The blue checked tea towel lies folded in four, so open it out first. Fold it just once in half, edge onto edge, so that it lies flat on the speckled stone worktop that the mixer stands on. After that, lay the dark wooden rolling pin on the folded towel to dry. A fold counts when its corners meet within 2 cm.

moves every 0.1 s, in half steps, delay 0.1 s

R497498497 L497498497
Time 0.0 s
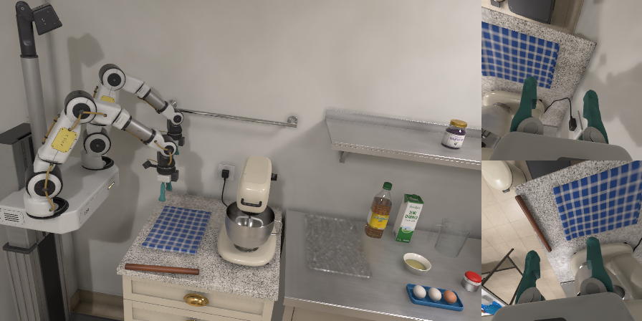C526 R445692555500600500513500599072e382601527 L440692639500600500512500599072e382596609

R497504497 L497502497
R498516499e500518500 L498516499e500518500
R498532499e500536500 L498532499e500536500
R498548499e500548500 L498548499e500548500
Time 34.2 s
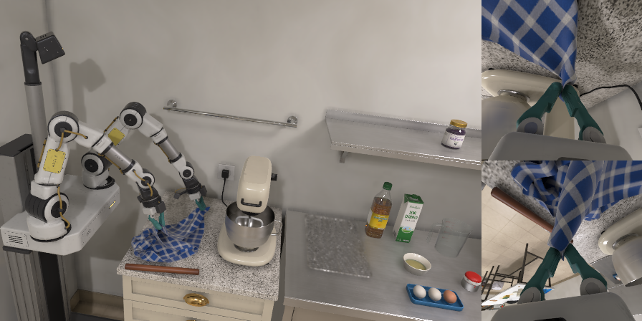C526 R445716537532594492550490586002e368619527 L479732603542591503507494600002e405629596

R528486518507508492500 L465436558505462493500
R530484519507508492500 L464440562506462494500
R528486518507508492500 L462442567506462494500
R526486515505506491500 L462446567505462493500
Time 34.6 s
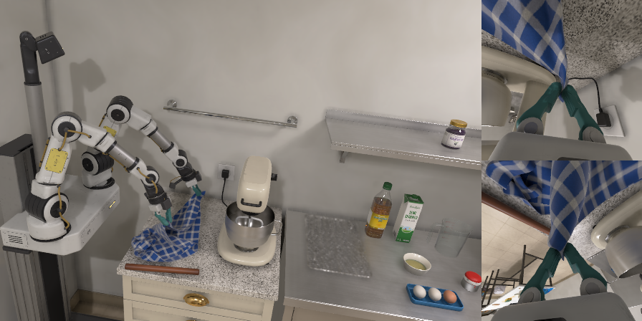C526 R451714541536593494554484583002e370620530 L473720614544589516482492598002e394623592

R523488514505506491500 L466456562504466495500
R516490510505504493500 L470470549503474497500
R509494505 L484484528
L492492512503494499500
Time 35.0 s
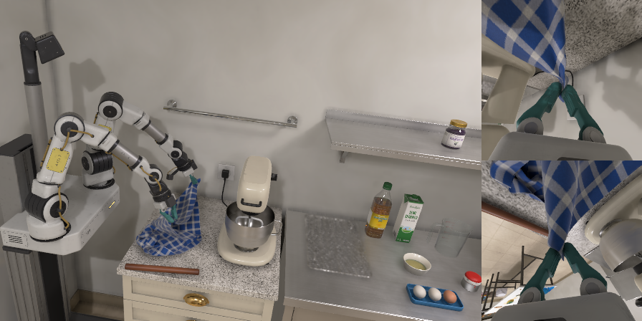C526 R456712544541591496556479580002e371621532 L466712625543587526462491592002e386620591

hold
L498498499
hold
hold
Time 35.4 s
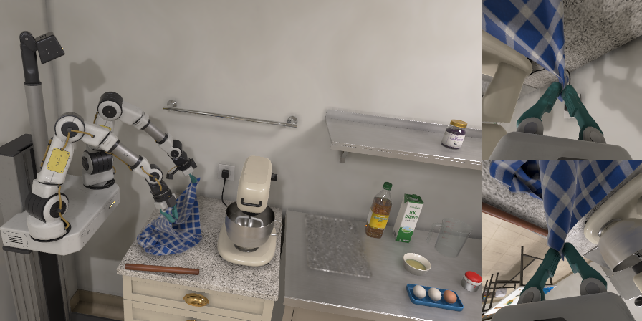C526 R456712544541591496556479580002e371621532 L466712626543586527461491592002e385619591

hold
R496498501
hold
hold
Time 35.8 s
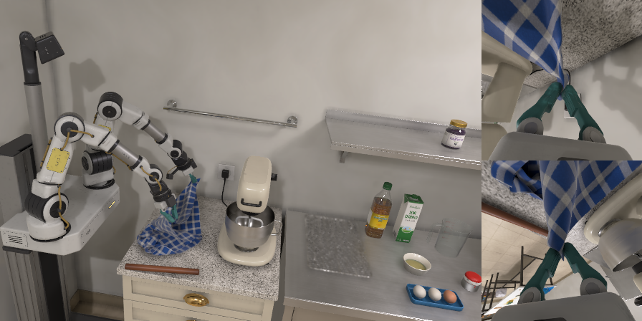C526 R456712544541591496556479580002e371621532 L466712626543586527461491592002e385620591

hold
hold
hold
hold
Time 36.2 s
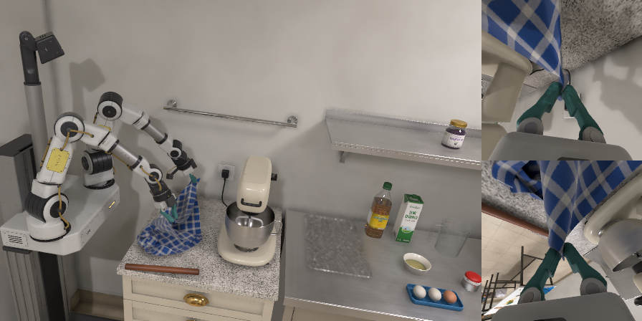C526 R456712544541591496556479580002e371621532 L466712626543586527461491592002e385619591

hold
hold
hold
hold
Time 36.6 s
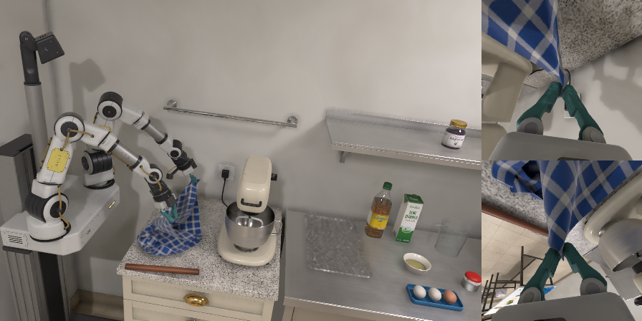C526 R456712544541591496556479580002e371621532 L466712626543586527461491592002e385619591

R498494499e497496508 L498492499e502496494
R500484500e497486508 L498482499e502486494
R500470500e498472506 L498470499e501472496
R498458499e500460500 L498458499e502460501
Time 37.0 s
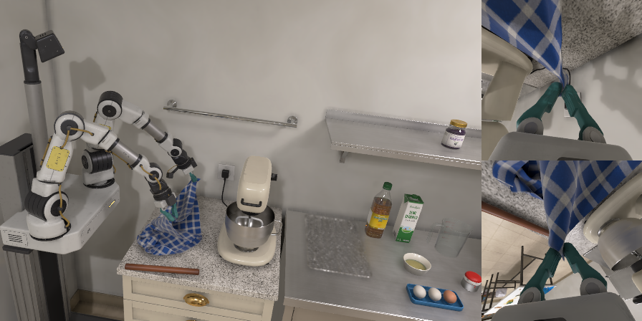C526 R456710544541591496556479580002e370620532 L466710626543586527461491592002e385618590

R496446499e499452497 L496448499e497452501
R496440499e496450494 L496438499e492450504
R497442497e497452497 L496442499e495452502
R496450499e500454500 L498450499e500454500
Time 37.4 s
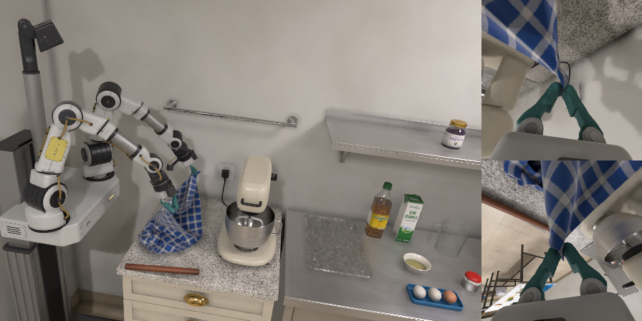C526 R456700544541591496555479580002e370611532 L466700626543586527461491592002e384610591

R498454499e502454501 L500454500e503454497
R500454500e502454501 L500452500e501454498
R498452499e500454500 L499452497e500454500
R496450499e500454500 L497450497e499454502
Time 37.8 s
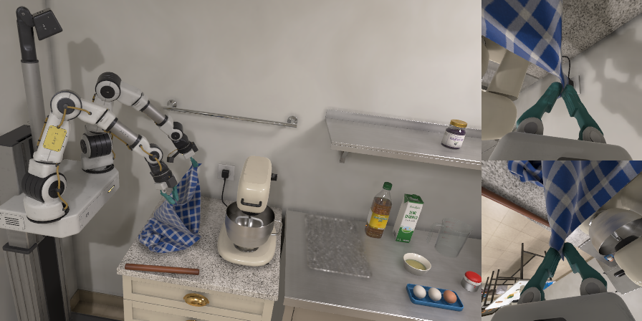C526 R456691544541591496556479580002e370602532 L467691626543586527461491592002e384601591

R496452499e500454500 L496452499e500454500
R498454499e502456501 L496454501e500454500
R498454499e502456501 L497454501e500456500
R498452499e500456500 L498452499e500456500
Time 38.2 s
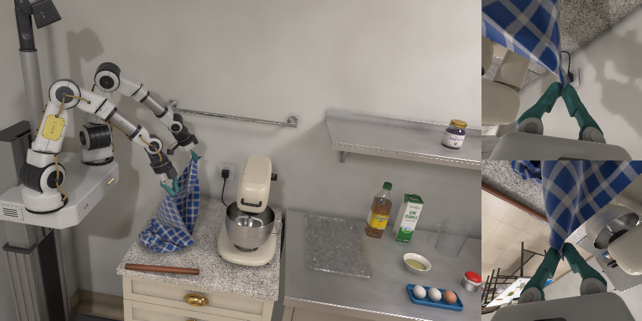C526 R456682544541591496556479580002e370593532 L466682626543586527461491592002e384592591

R496454499e500456500 L498454499e501456498
R498456499e502456501 L498456499e503456499
R498456499e502456501 L498454499e502454501
R498454499e502454501 L496452499e500454500
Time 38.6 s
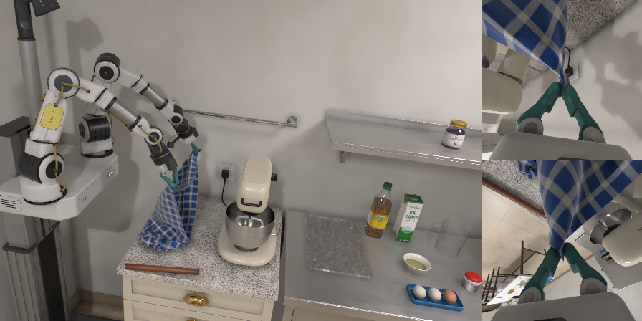C526 R456673544541591496556479580002e370584532 L466673626543586527461491592002e384583591

R496452499e500454500 L496454499e500454500
R496458499e501456503 L496458499e504456499
R498468499e504460508 L497468501e510460497
R498482499e504474506 L498480499e508474496
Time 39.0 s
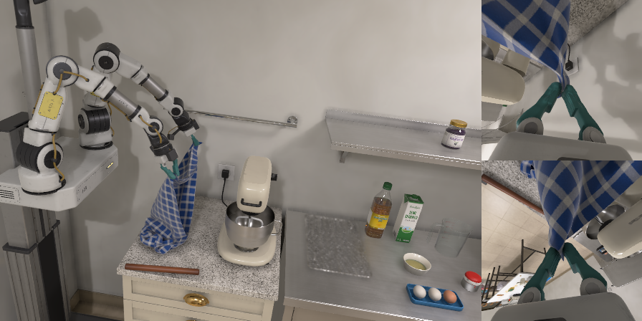C526 R456665544541591496556479580002e370575532 L466665626543586527461491592002e384574591

R498490499
hold
hold
hold
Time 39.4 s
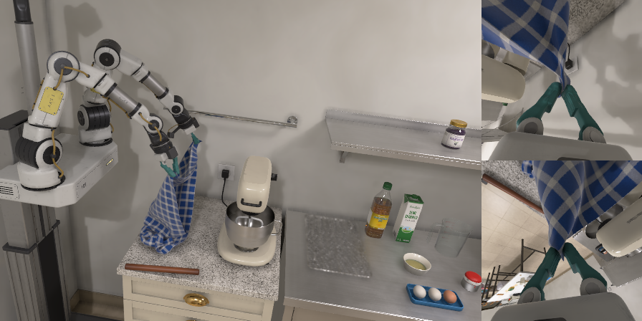C526 R456663544541591496555479580002e371572533 L466663626543586527461491592002e386571590

hold
hold
hold
hold
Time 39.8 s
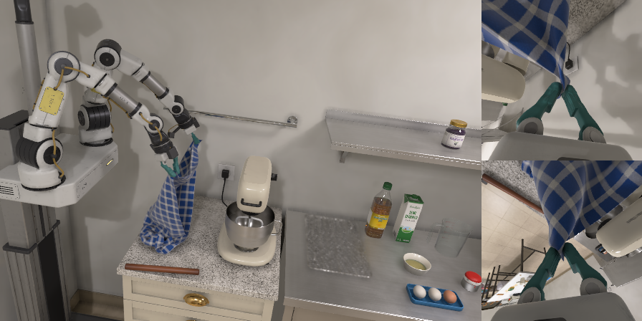C526 R456663544541591496556479580002e371572532 L467663626543586527461491592002e385571590

R496498499
hold
hold
hold
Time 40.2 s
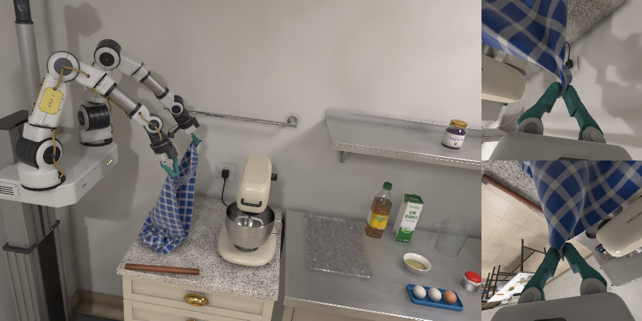C526 R456663544541591496556479580002e371572532 L466663626543586527461491592002e385571590

hold
hold
hold
hold
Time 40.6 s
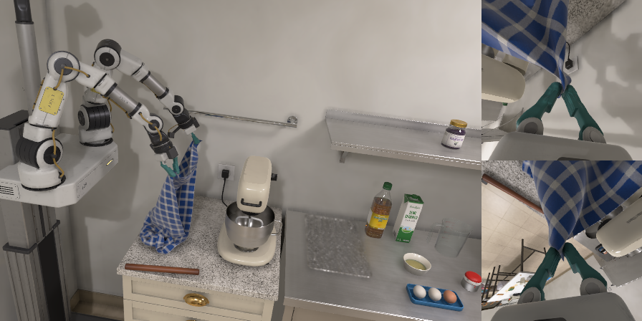C526 R456663544541591496556479580002e370572532 L466663626543586527461491592002e385571590

hold
hold
hold
hold
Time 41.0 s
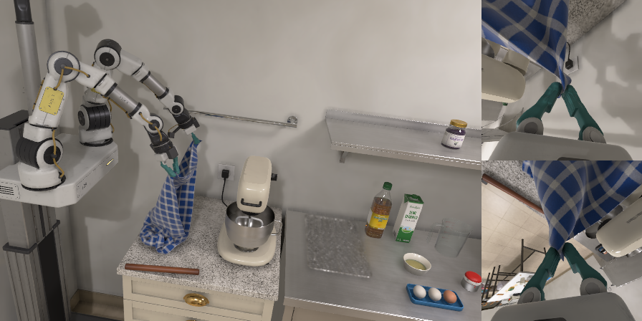C526 R456663544541591496556479580002e370572532 L467663626543586527461491592002e385571590

hold
L496498499
hold
hold
hold
